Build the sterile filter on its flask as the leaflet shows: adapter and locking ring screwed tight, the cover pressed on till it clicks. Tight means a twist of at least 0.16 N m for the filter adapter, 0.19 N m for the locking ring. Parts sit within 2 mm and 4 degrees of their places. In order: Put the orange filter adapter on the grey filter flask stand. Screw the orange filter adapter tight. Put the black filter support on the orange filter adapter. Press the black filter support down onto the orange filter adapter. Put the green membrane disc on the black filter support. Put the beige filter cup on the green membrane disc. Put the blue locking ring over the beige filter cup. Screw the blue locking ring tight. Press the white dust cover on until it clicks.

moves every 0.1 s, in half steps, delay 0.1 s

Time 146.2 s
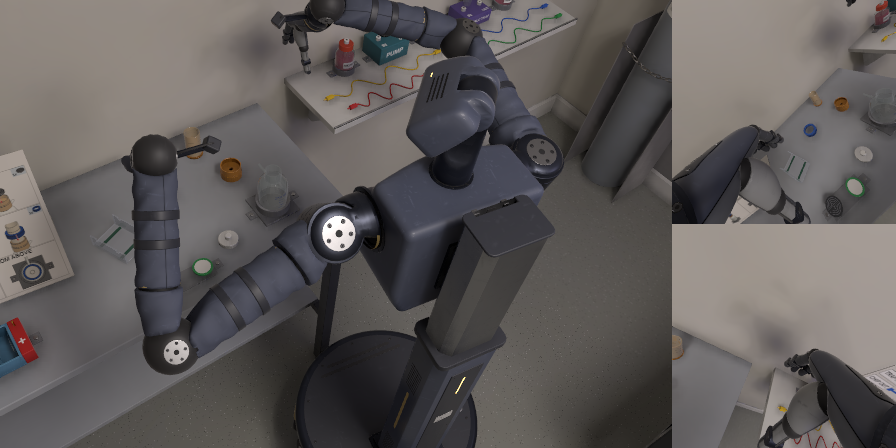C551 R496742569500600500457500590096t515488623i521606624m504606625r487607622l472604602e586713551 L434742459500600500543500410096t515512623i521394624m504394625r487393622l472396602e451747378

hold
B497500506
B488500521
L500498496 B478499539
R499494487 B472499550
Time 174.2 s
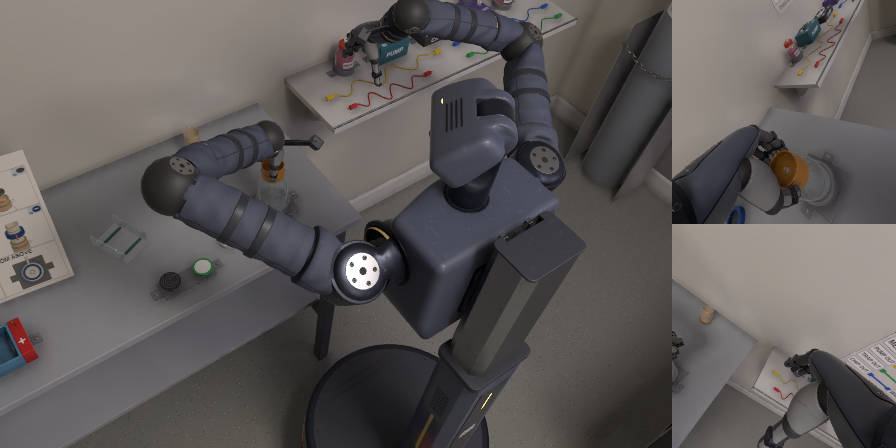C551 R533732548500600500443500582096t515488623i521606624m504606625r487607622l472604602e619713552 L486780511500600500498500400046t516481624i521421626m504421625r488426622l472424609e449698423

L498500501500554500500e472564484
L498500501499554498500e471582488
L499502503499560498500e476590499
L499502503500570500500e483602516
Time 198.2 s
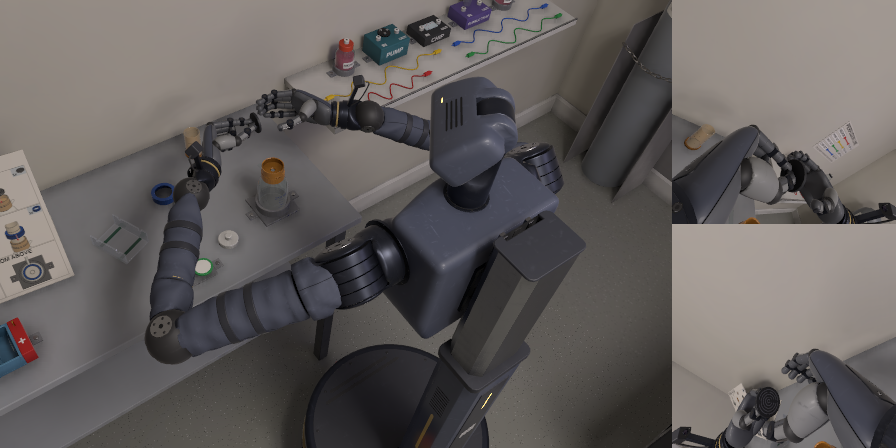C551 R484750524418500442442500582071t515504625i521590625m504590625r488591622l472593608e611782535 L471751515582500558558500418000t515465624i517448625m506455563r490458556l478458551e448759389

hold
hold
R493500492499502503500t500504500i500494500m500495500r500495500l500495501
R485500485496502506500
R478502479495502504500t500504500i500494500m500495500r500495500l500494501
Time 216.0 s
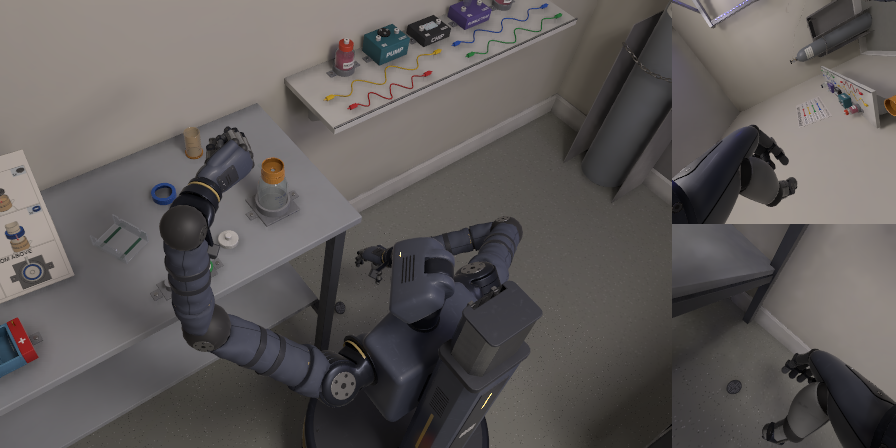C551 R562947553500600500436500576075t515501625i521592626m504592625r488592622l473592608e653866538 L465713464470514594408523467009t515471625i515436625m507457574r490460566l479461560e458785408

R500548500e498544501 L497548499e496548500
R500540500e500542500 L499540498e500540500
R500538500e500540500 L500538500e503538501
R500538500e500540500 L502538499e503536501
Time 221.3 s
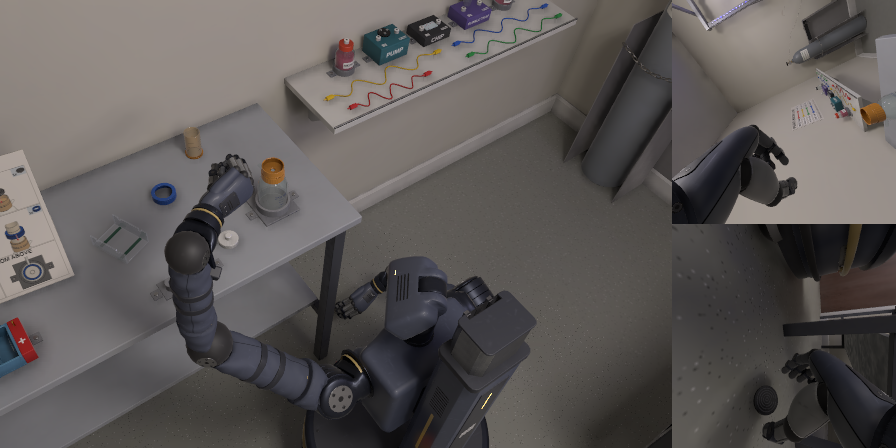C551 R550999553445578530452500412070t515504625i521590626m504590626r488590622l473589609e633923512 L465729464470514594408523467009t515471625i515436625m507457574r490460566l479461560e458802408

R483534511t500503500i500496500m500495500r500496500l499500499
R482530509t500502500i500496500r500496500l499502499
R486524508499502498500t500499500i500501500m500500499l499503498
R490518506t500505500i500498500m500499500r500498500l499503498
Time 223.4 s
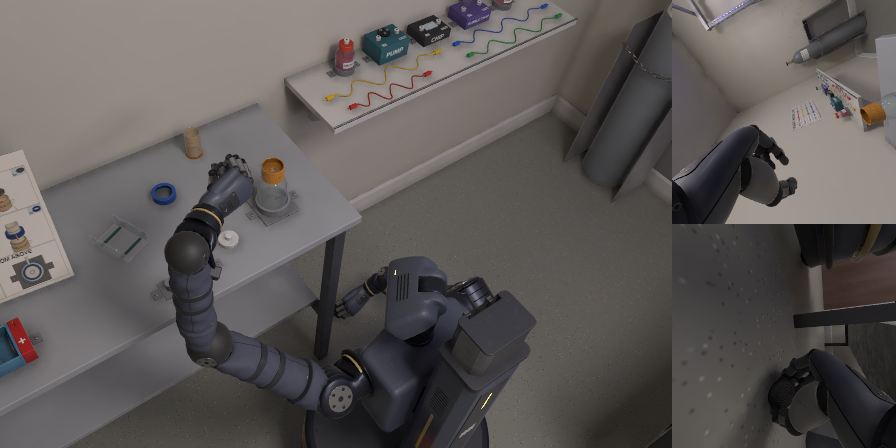C551 R546999556445578531451500413024t516529623i521566624m504569624r488569622l473572609e617923515 L465729464470514594408523467009t515471625i515436625m507457574r490460566l479461560e458802408

hold
hold
Rt500495500i500504500m500503500r500503500l500503500
Rt500488500i500512500m500511500r500511500l500511500
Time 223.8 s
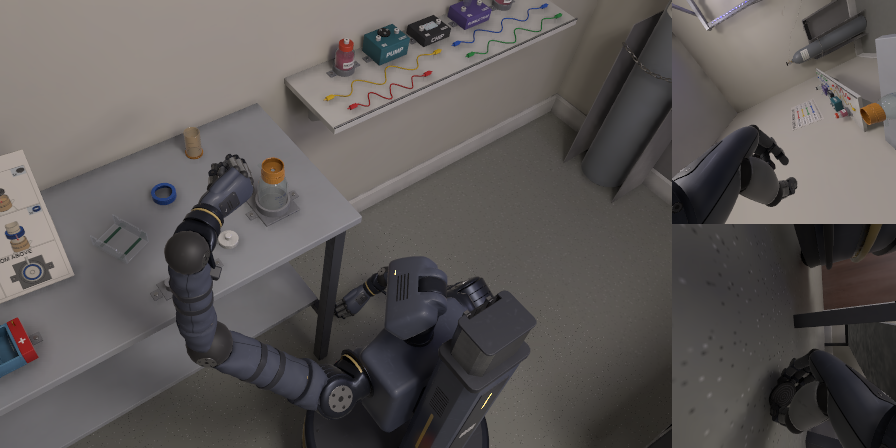C551 R546999556445578531451500413028t515526625i521568625m504569625r488569622l473572609e617923515 L465729464470514594408523467009t515471625i515436625m507457574r490460566l479461560e458802408

Rt500481500i500520500m500518500r500514500l500519500
Rt500480500i500519500m500519500r500519500l500518498
hold
Ri500505500
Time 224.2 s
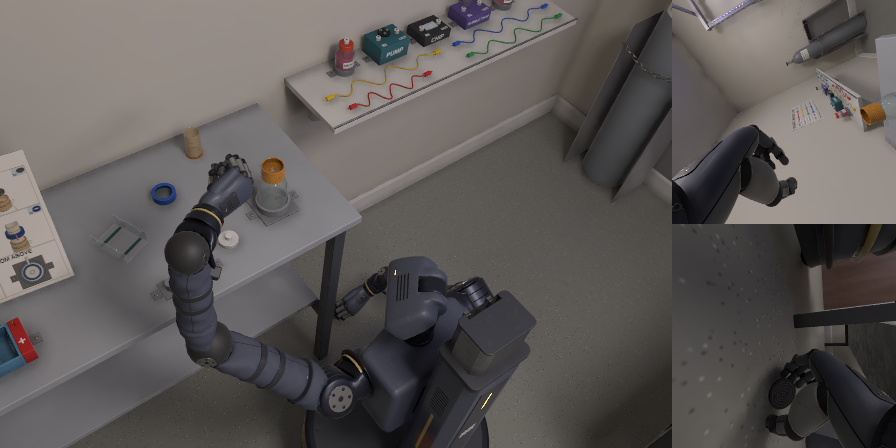C551 R546999556445578531451500413062t515509625i521586625m504586626r488583622l472590609e617923515 L465729464470514594408523467009t515471625i515436625m507457574r490460566l479461560e458802408

hold
hold
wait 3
R500498500
R502498499
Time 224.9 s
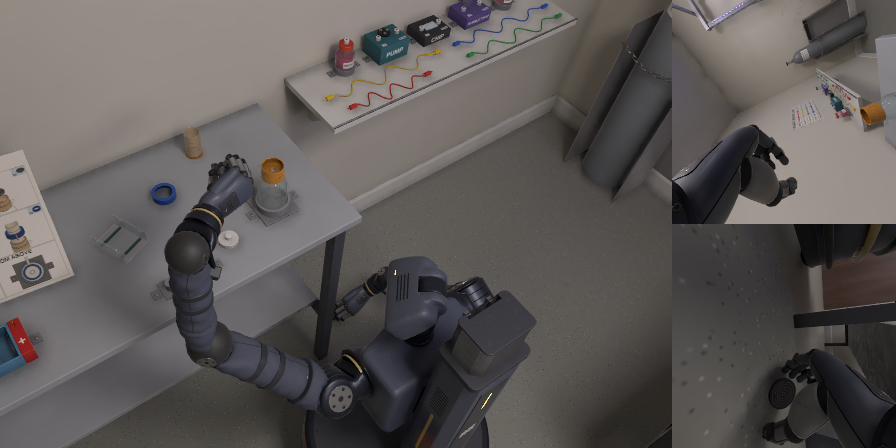C551 R545999556445578531451500413074t515502624i521591625m504591625r488591622l473590609e617923515 L465729464470514594408523467009t515471625i515436625m507457574r490460566l479461560e458802408

R504496498
R506492498
R509484496
R514476492
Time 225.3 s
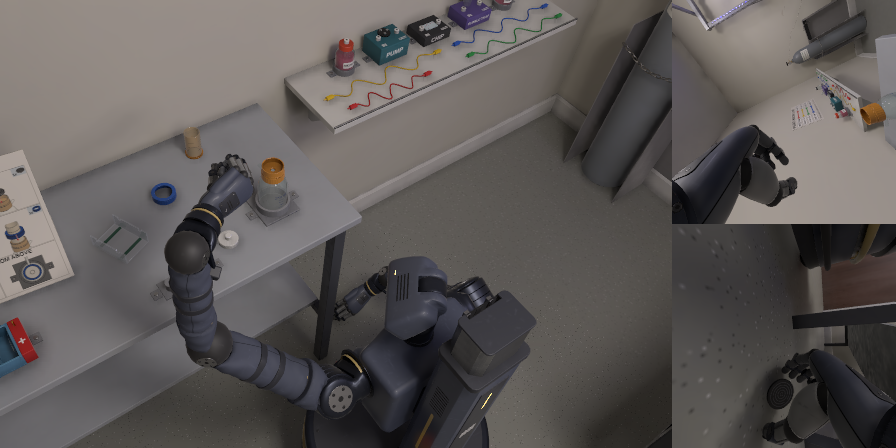C551 R546999556446578531451500413074t515502624i521591625m504591625r488591622l473590609e619923515 L465729464470514594408523467009t515471625i515436625m507457574r490460566l479461560e458802408

R517470489
R517468489
R514474492
R510480494
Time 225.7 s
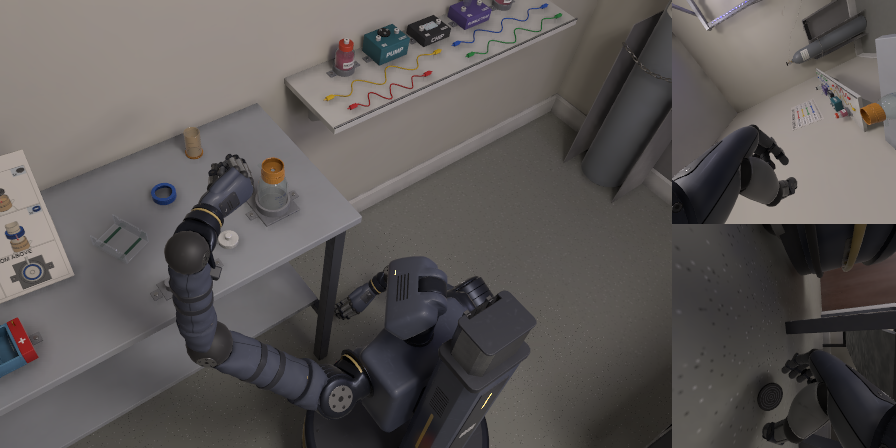C551 R550999554446578531451500413074t515502624i521591625m504591625r488591622l473590609e630923513 L465729464470514594408523467009t515471625i515436625m507457574r490460566l479461560e458802408

R507488495
R504494498
hold
R500498500
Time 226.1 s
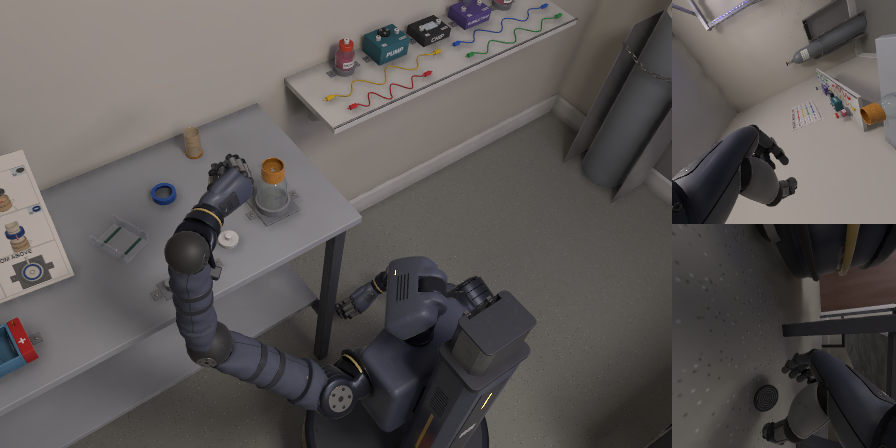C551 R551999553446578531451500413074t515502624i521591625m504591625r488591622l473590609e634922513 L465729464470514594408523467009t515471625i515436625m507457574r490460566l479461560e458802408

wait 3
Ri500501500
Rt500497500i501504500m500502500r500495499l499503499
Rt500492500i502509500m501507500r500475492l501487502
Rt500488499i502512499m502512500r501453471l505459492
Rt500489499i502507500m502513500r502456455l507448467
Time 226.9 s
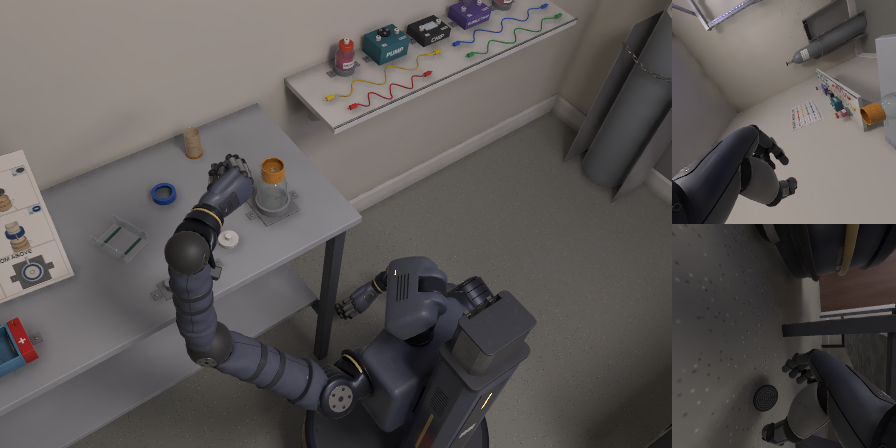C551 R551999553445578531451500413081t515499625i522596626m504594625r488583620l473588610e634922513 L465729464470514594408523467009t515471625i515436625m507457574r490460566l479461560e458802408

Ri501506499r502475458l504465450
Rr500495474l501489460
Rr501499492l499503481
Rr500500498l500502495
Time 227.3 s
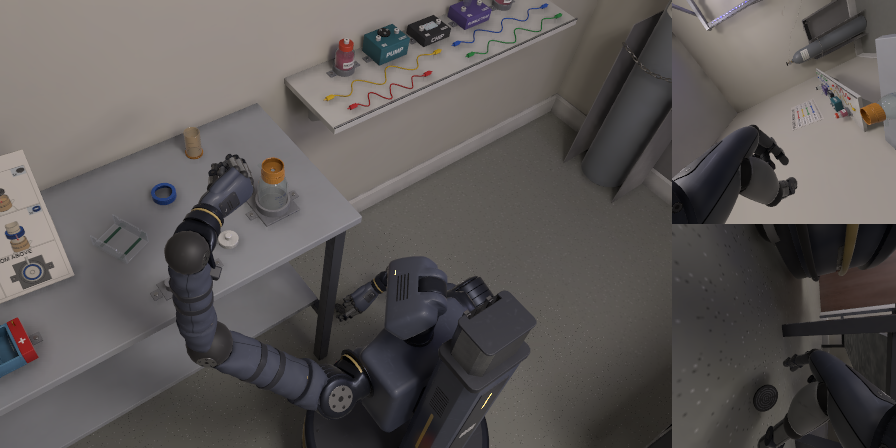C551 R551999553445578531451500413096t515488623i524605624m506606626r490540573l479537566e634922513 L465729464470514594408523467009t515471625i515436625m507457574r490460566l479461560e458802408

R501496502498502501500t500512502i500492501m500492500r501499496l500501497
R503490503494508500500t500517502i500488501m500488500
R504484505482520499500t500516501i500489500m500489500r500500496
R504480505468534500500t500511500m500488500
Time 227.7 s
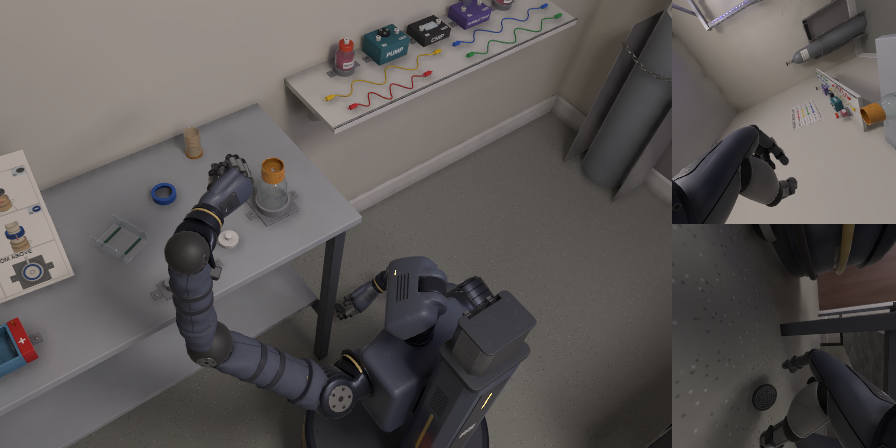C551 R551999553446579530449498414086t515497625i523598627m506600626r490540568l479539560e635922512 L465729464470514594408523467009t515471625i515436625m507457574r490460566l479461560e458802408

R503478507457544500500t500503500i500493499m500489500
R506480510452552500500t500504500i500499500m500499500e512506487
R505482513451554501500t500509500i500496501m501500500r500500499l500500499
R505484511449554502500t500502500i500495500m501497500r501500500l501500500
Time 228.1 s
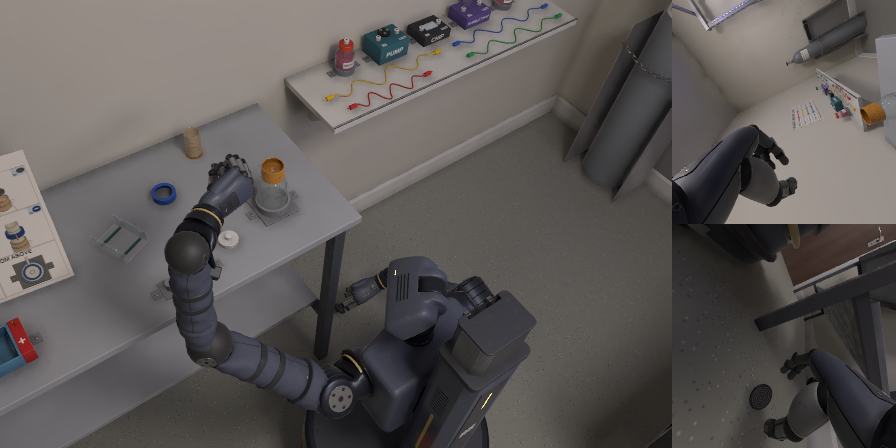C551 R553995555455587521425476438066t515507625i523589625m506587626r490540566l478539560e637922511 L465729464470514594408523467009t515471625i515436625m507457574r490460566l479461560e458802408

R504486516450556499500t500501500i500497500m500495500r500500499l501500500
R505490517450556499500t500497500i500500499m500498500r500500501
R502496516448556500500t500500499i500501500m500499500r499500500
R501502517448556500500t501505499i500497500m500498499r500500499l500500499
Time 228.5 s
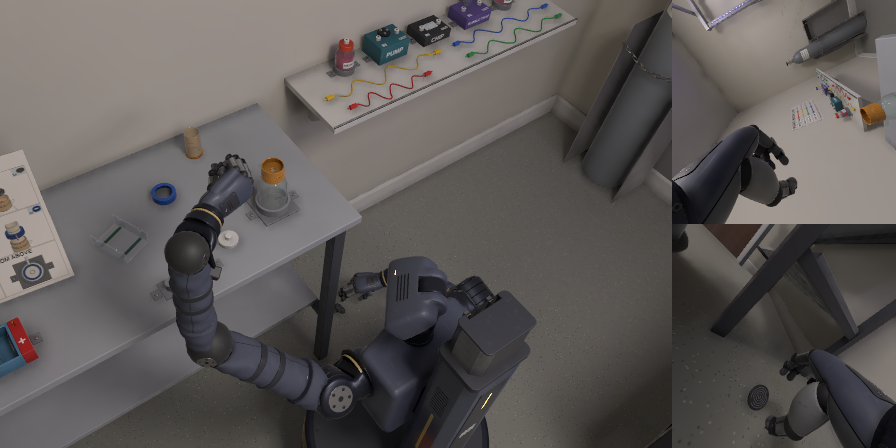C551 R554993557461592504409461487060t515510625i523586625m506586626r490540566l479539560e640922509 L465729464470514594408523467009t515471625i515436625m507457574r490460566l479461560e458802408

R498508516451554501500t500501500i500498500m500499500r500501500l499500500
R496514512451554501500t500498500i500498500m500499500r500500501l500500501
R495516509450556499500r500500501l500500501
R496518506450554499500
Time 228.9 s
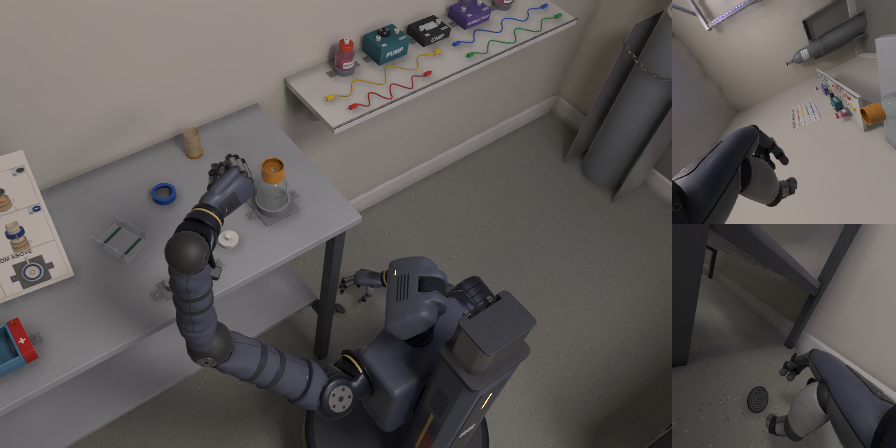C551 R554994560458590485414466539058t515512624i523585625m506585625r490540566l478539559e641923508 L465729464470514594408523467009t515471625i515436625m507457574r490460566l479461560e458802408

R494516502452550500500e501500502
R494516500459544500500e502498504
R493516499468538500500e502494510
R494514502476528499500e501492513
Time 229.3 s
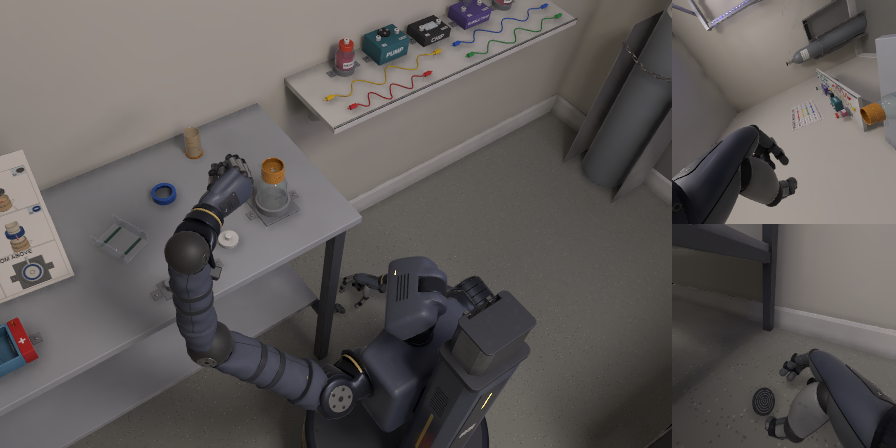C551 R552998560451582471436488576060t515510624i523584625m506584625r490540566l479539560e641922509 L465729464470514594408523467009t515471625i515436625m507457574r490460566l479461560e459802408

R496512500483520501500e497496510
R495510498489512500500e495498504
R497508497
R497506497497502499500
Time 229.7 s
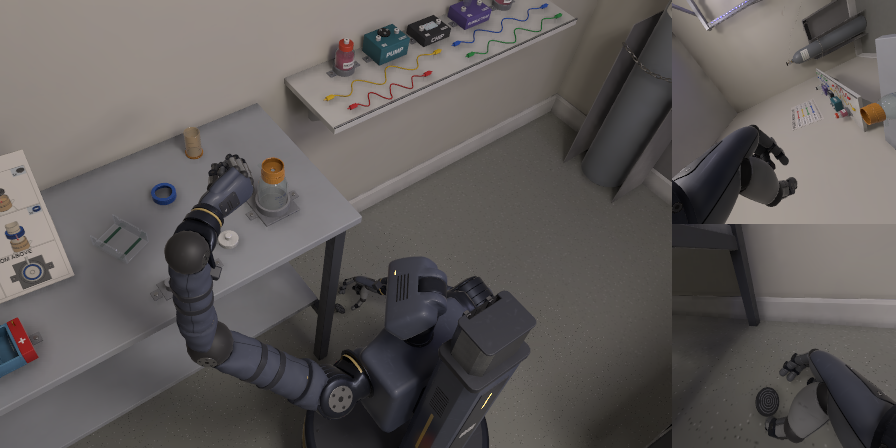C551 R551999560446578469449499586060t515509624i523584625m506584625r490540566l479539560e641921511 L465729464470514594408523467009t515471625i515436625m507457574r490460566l479461560e459802408

R497506499
hold
hold
hold
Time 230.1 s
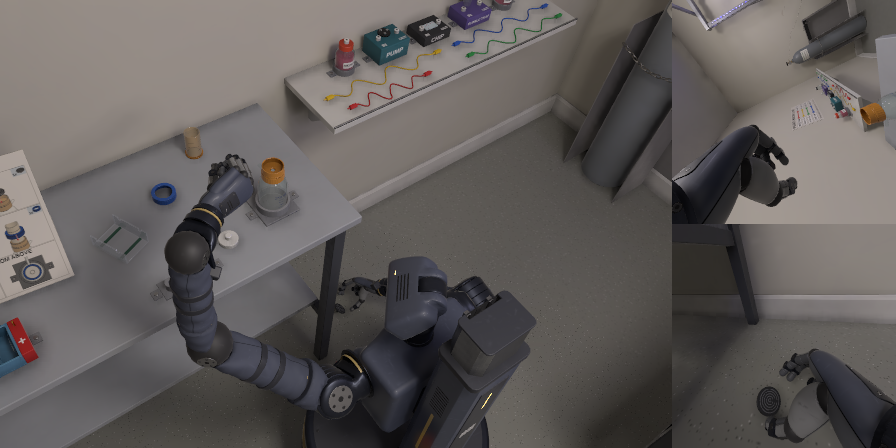C551 R550999560446578468450501587060t515509624i523584625m506584625r490540566l479539560e639922511 L465729464470514594408523467009t515471625i515436625m507457574r490460566l479461560e458802408

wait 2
R497506497501500502500t500502500i500499500m500499500
R493514494t500507500i500497500m500497500r500500498l500500498
R487524490501502502500t500502500i500499500m500499500r500500499l500500499
R483528490t500506500i500497500m500497500r500500499
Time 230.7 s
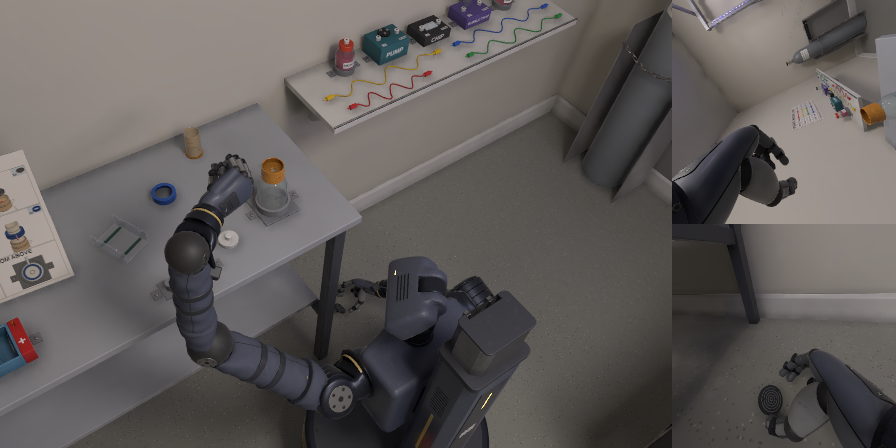C551 R549999559445577469450500587054t515513624i523583625m506583625r490540566l478539559e638923509 L465729464470514594408523467009t515471625i515436625m507457574r490460566l479461560e458802408

R483526490501502502500t500499500i500499500m500499500r500500501
R486520493l501500501
R491516493
R494510496
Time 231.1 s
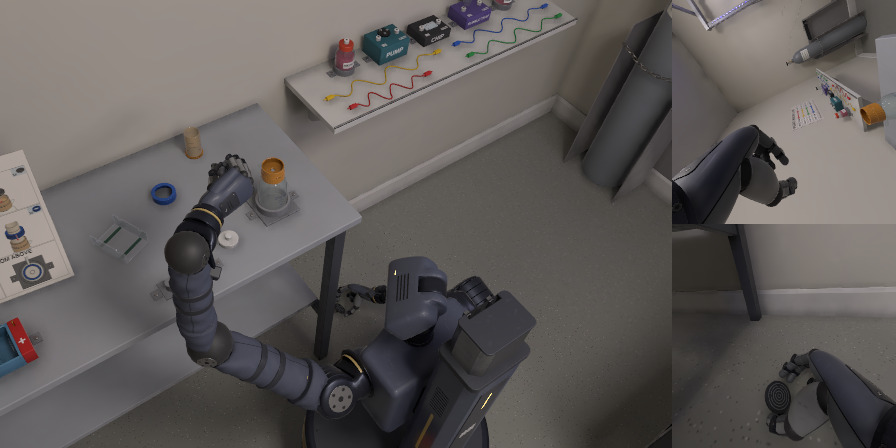C551 R546999557444577470451499587053t515513624i523581625m506581625r490540566l479539559e631927505 L465729464470514594408523467009t515471625i515436625m507457574r490460566l479461560e459802408

R497504497
hold
hold
Rt500505500i500495500m500495500
R500500500
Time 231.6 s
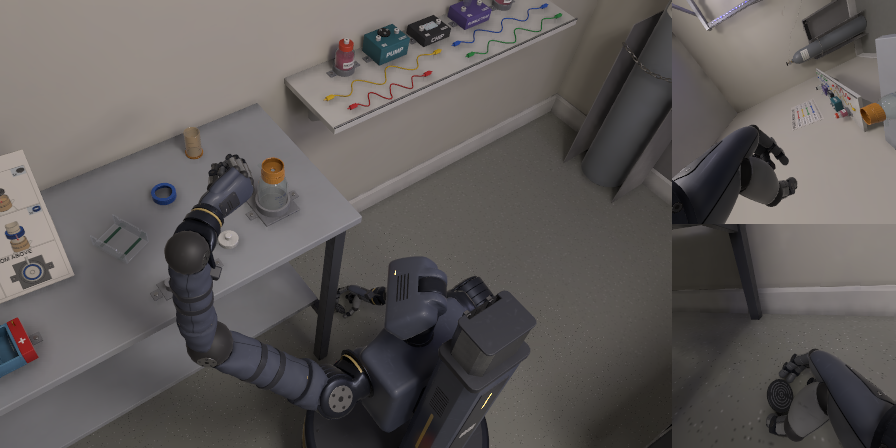C551 R545999556444577470451499587053t515513624i523581625m506581625r490540566l479539560e630927505 L465729464470514594408523467009t515471625i515436625m507457574r490460566l479461560e459802408

Ri500495500m500495500
Rt500504500i500495500m500495500
Ri500495500m500495500
Rt500499500i500495500m500499500
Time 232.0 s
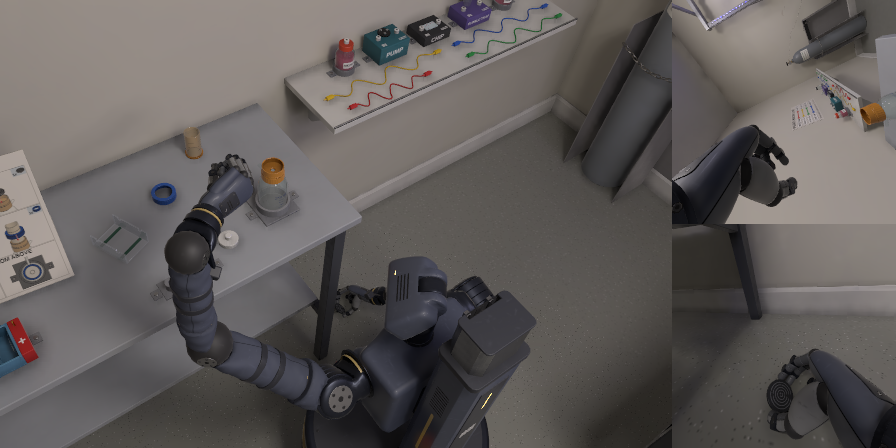C551 R545999556444577470451499587043t515517624i523575626m506576626r490540566l479539560e630927505 L465729464470514594408523467009t515471625i515436625m507457574r490460566l479461560e459802408

Rt500503499i500499499m500499499r500500499l500500499
Rt501507499i500499499m500498499r500500497l500500497
Rt501509499m500497499
Ri500498500r500500497
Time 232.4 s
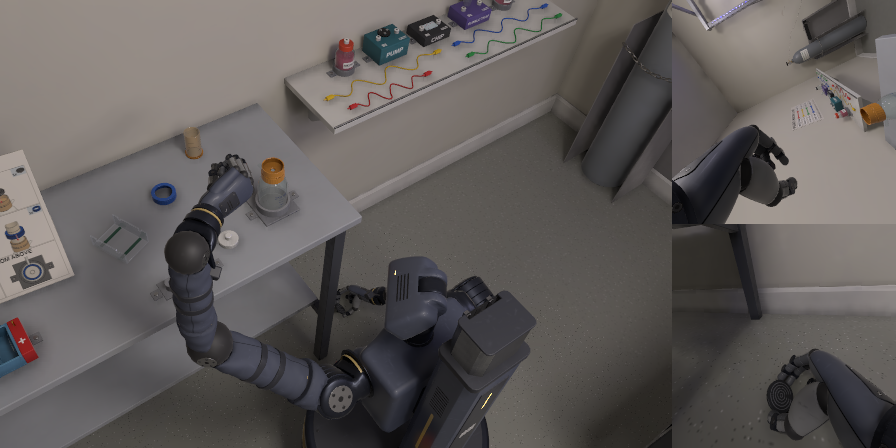C551 R545999556444577470451499587042t515517624i524575625m506575625r490540564l479539558e630927505 L465729464470514594408523467009t515471625i515436625m507457574r490460566l479461560e459802408

Rt500506500i500497500m500496499r500500497l501500498
Rl501501498
Rr500500497l500501498
R500496500
